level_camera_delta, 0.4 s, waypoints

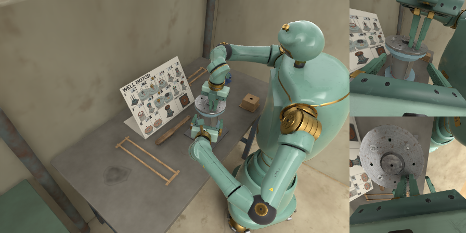R 169 716 780, 0 100 0, 89 0 -45, 9. L 146 753 737, 27 14 95, 96 0 -27, 108. Base. Camera 952, -1 70 71, 100 1 0

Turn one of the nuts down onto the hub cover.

R501500500500500500512 L500500500 B500500500
